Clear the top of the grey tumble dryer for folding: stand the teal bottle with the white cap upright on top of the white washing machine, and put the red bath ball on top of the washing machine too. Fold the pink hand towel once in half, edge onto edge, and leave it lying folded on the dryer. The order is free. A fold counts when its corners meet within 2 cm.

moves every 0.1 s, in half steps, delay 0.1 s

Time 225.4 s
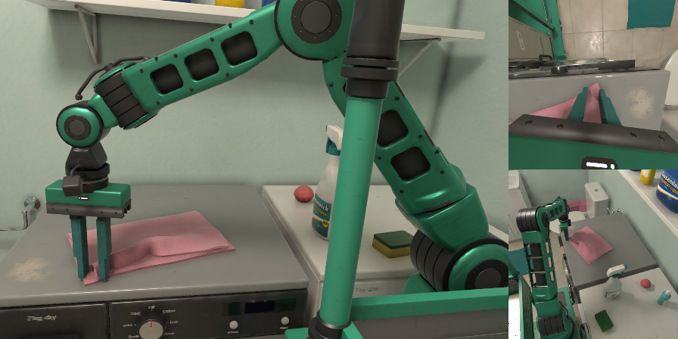C516 R432602403500600500400500501027e520484380

hold
R501502498
hold
R501500498500500500504
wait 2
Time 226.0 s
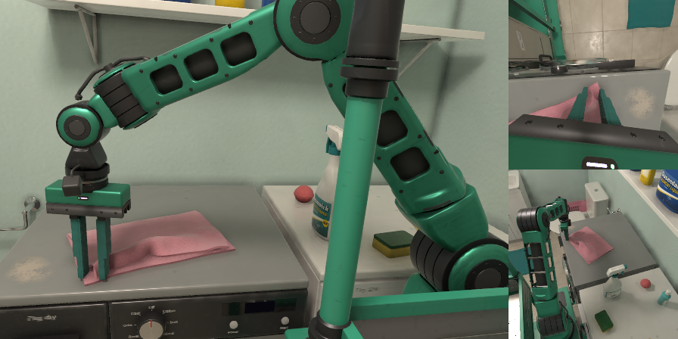C516 R431602403500600500400500501027e520484380

hold
R501502498500500500497
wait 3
R501502498502500501490
hold
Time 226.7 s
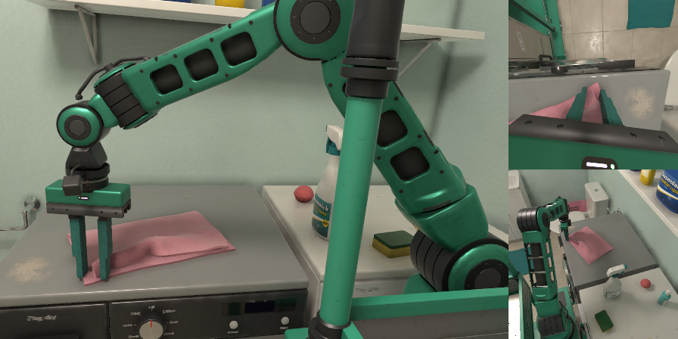C516 R431602403500600500400500501031e520484380

hold
hold
R499500497500500500494
R498500499
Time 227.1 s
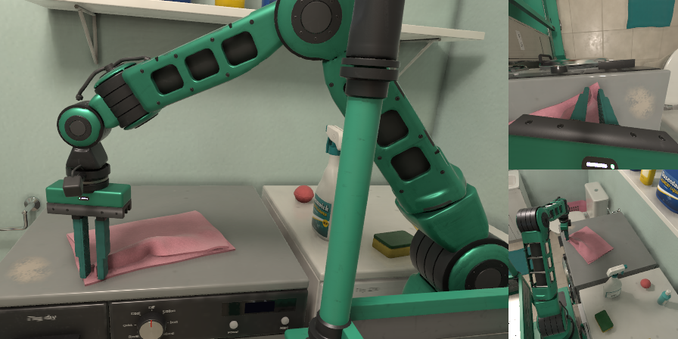C516 R431602403500600500400500501021e520484380

hold
hold
R501502498500500500495
hold
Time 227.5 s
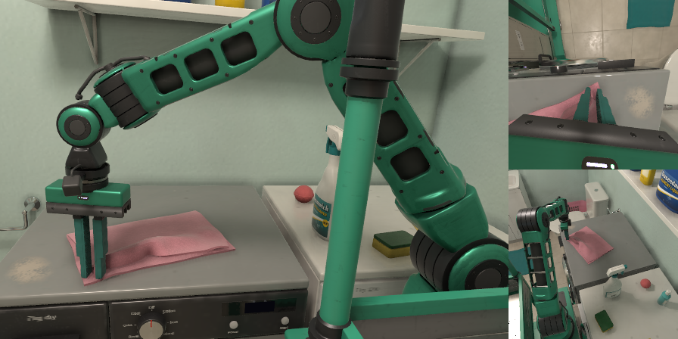C516 R431602403500600500400500501015e520484380

hold
hold
R501502498500500500497
hold
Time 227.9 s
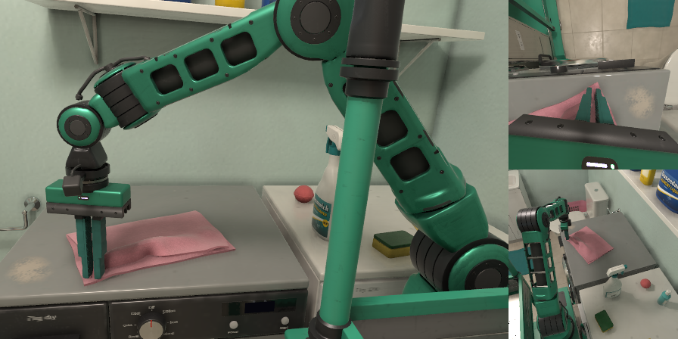C516 R431602403500600500400500501004e520484380

hold
R498502499
hold
hold
hold
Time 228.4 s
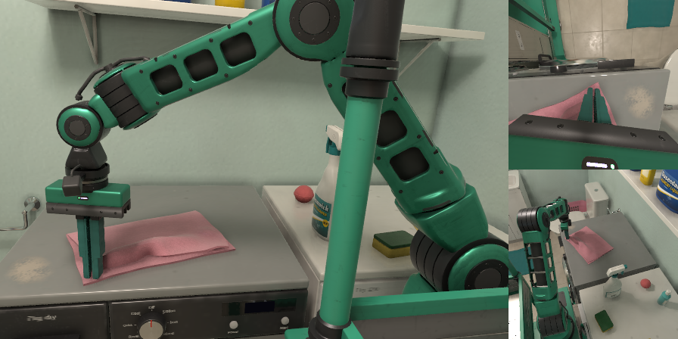C516 R431602403500600500400500501004e520484381

hold
hold
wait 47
R499500497
R498500496
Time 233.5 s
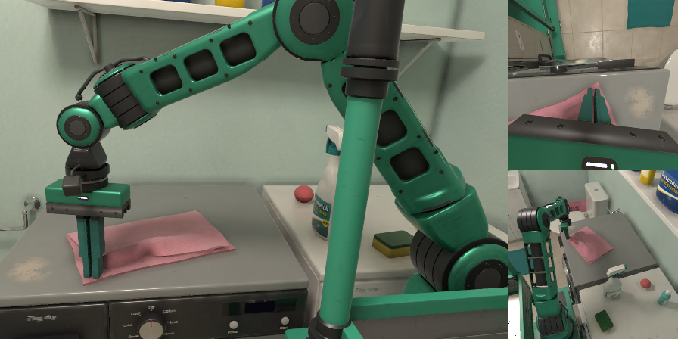C516 R431602403500600500400500501004e520484381

R498498496
R496498495
hold
R498500496
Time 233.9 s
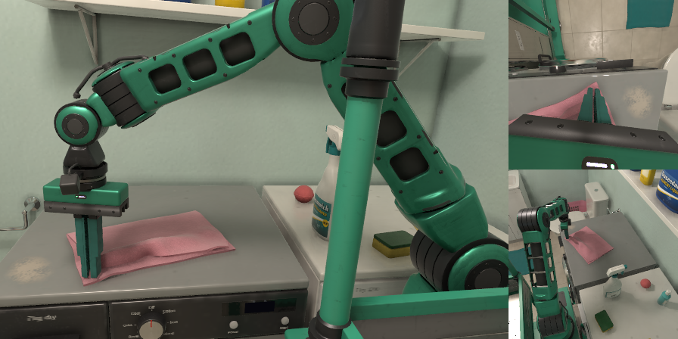C516 R430601403500600500400500501004e520484381

R498498496
R496498495
R498500496
hold
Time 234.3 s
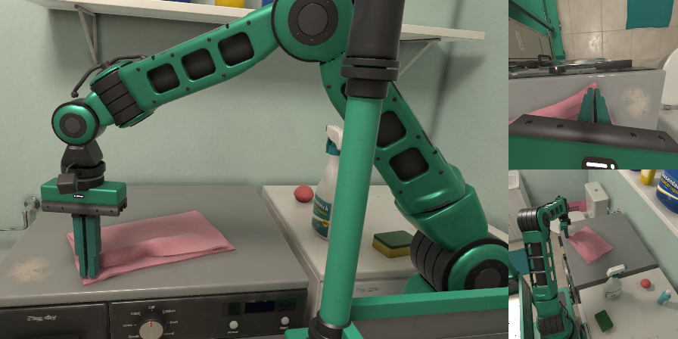C516 R430601402500600500400500501004e519485381

hold
R499502497
R498502496
R496500495
R496500495
hold
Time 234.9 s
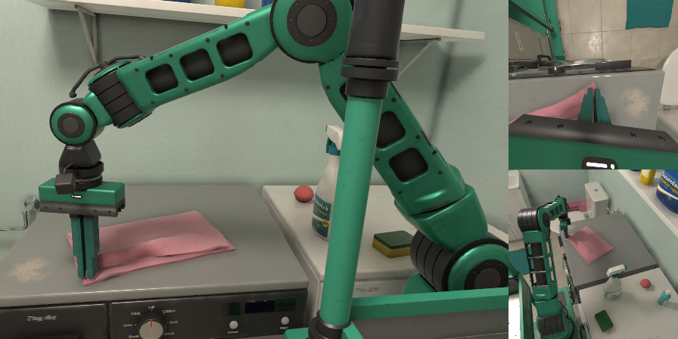C516 R429601402500600500400500501004e519485381

R498502496
R498502496
R498502496
hold
